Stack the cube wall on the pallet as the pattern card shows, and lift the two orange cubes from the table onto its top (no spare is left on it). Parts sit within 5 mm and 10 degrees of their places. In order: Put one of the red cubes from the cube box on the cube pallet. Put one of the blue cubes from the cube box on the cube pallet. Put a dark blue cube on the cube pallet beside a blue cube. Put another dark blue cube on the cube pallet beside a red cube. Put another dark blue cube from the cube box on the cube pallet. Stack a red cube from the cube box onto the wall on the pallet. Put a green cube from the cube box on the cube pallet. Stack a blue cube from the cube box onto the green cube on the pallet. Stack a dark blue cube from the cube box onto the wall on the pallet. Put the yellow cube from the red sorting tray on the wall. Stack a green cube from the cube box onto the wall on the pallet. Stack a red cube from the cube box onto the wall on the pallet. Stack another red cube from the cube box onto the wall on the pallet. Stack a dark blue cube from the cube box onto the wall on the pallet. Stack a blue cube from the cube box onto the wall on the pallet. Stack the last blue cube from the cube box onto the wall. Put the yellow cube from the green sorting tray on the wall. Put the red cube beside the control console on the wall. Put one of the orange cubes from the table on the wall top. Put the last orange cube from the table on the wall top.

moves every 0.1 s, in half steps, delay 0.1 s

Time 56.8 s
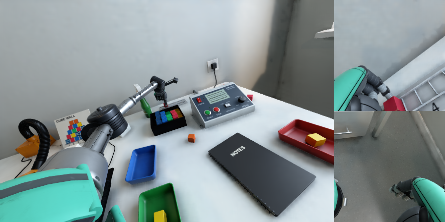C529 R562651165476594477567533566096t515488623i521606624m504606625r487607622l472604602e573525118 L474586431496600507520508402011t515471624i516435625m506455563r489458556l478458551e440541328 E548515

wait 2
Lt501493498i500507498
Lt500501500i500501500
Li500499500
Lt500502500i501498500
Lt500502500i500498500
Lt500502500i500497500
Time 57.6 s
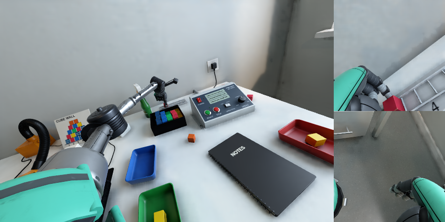C529 R562651165476594477567533566096t515488623i521606624m504606625r487607622l472604602e573524118 L474587431496600507520508402014t515474624i516433626m506455563r489458556l478458551e439541328 E548515

Lt500505500i500495500m500501504r500500503l500501503
Li500496500m500502507r500501504
Lm500501509r500502507l501502506
Li499499500
Lm500499504r500500504l500500503
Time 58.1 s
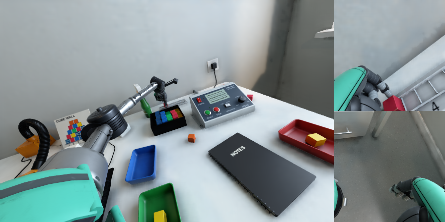C529 R562651165476594477567533566096t515488623i521606624m504606625r487607622l472604602e573524118 L474587431496600507520508402021t515478624i516428626m506457571r490460562l478461556e439541328 E548515

Lm500500502r500500502l500500502
L500496500m500500502r500500502l500500502
L502490500l501501502
L502480500r500500502
L500470502
L500462502
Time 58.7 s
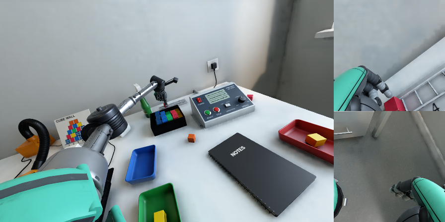C529 R562651165476594477567533566096t515488623i521606624m504606625r487607622l472604602e573524118 L474584431496600507519508402021t515478624i515428626m506457574r490460566l479461559e440540328 E548515

L500460500e502480500
L500468500
hold
hold
hold
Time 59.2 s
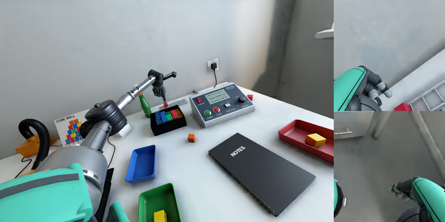C529 R562651165476594477567533566096t515488623i521606624m504606625r487607622l472604602e574525118 L474577431496600507519508402021t515478624i515428626m506457574r490460566l479461559e440537328 E548515

hold
L502484490
L503468482500502500500
L503460472500506500500
L503466468500514500500
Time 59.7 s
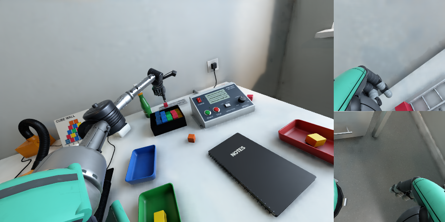C529 R562651165476594477567533566096t515488623i521606624m504606625r487607622l472604602e573525118 L474574429496600507519508402021t515478624i515428626m506457574r490460566l479461559e437536327 E548515

L501478468500524500500
L501488474500530498500
L501498476500534498500
L503502476500536498500
L503502474498536500500
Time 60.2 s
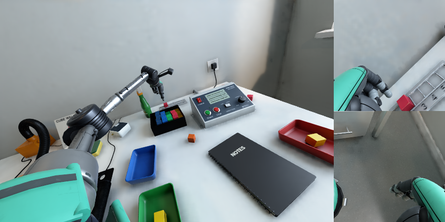C529 R562651165476594477567533566096t515488623i521606624m504606625r487607622l472604602e574525118 L475570422498600509496509400021t515478624i515428626m506457574r490460566l479461559e425537323 E548515

L503500472498534498500
L503500474500534498500
L501500474500534498500
L501498474500536498500
L501498474500536498500
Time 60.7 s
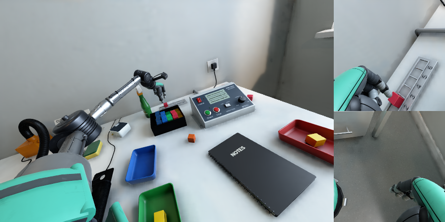C529 R562651165476594477567533566096t515488623i521606624m504606625r487607622l472604602e574525118 L476570415502600509467509406021t515478624i515428626m506457574r490460566l479461559e417537319 E548515

L499498474500534500500
L501498474500534500500
L501498474498534498500
L501498474498534498500
L501498474500536498500
